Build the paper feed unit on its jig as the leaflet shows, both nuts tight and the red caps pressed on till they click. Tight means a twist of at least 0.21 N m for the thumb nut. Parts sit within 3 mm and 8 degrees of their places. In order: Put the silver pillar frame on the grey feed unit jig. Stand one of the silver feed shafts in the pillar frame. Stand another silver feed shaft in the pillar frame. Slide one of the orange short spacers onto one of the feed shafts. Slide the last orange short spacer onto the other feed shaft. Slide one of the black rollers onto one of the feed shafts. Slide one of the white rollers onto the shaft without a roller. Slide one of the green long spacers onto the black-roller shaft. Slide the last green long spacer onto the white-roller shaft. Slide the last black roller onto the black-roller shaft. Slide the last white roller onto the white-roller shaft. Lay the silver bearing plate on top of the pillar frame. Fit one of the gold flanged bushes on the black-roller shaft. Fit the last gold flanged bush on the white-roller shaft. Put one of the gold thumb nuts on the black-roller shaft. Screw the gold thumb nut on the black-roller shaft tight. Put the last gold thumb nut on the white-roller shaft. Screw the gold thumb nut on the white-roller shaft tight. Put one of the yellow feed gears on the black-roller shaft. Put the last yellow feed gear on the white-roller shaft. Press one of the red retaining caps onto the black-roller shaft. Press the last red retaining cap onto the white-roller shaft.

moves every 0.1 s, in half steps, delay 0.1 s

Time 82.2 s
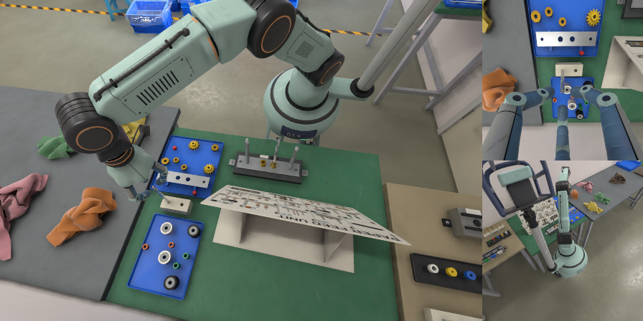C562 R438635302500600500576500435029t500477647i520511646m480511647e508562354

R499520502
R498540503
R499558502
R500568500
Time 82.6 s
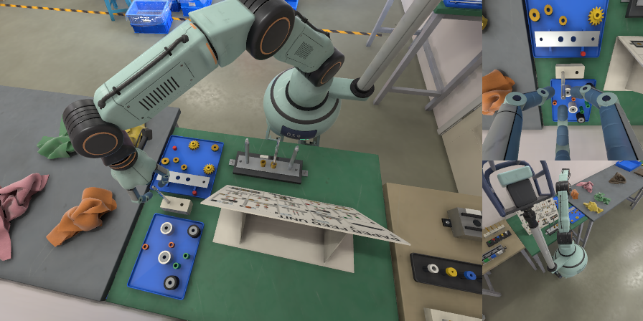C562 R438640303500600500576500435029t500477647i520511646m480511647e507563354

R501560498
R500542500
R500522500
hold
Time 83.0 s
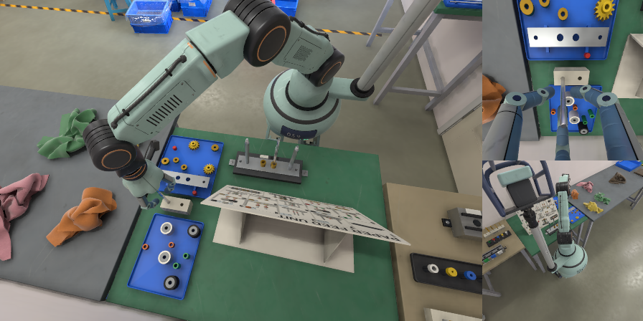C562 R438652303500600500576500435029t500477647i520511646m480511647e506565352

hold
Rt500505500i496498500m504498500
hold
R499500502t500505500m504498500
Rt500505500i496498500m504497500
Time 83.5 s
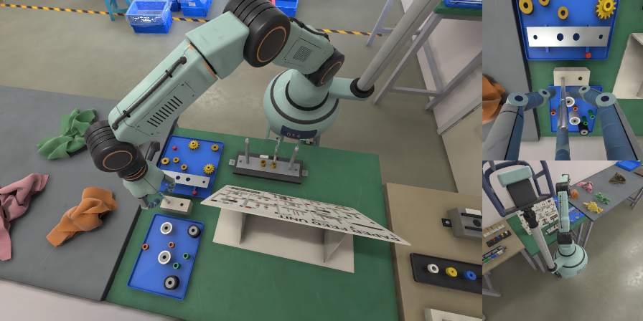C562 R438652303500600500576500435023t500481647i517510646m483510647e506566352

Rt500505500i496498500m504497500
Rt500505500i496498500m504497500
Rt500505500i496498500m505498500
Rt500505500i496498500m505498500
